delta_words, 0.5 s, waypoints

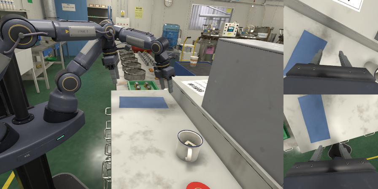R -111 284 755, 20 98 1, -4 2 -100, 55. L 151 324 762, 28 96 3, 48 -11 -87, 55. Camera 456, 3 43 90, 100 -6 0

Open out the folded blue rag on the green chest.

R right 28 down 67 away 105 tipnear 1 ccw 7 tipright 3 L left 15 down 28 away 116 tipaway 7 cw 24 tipright 2
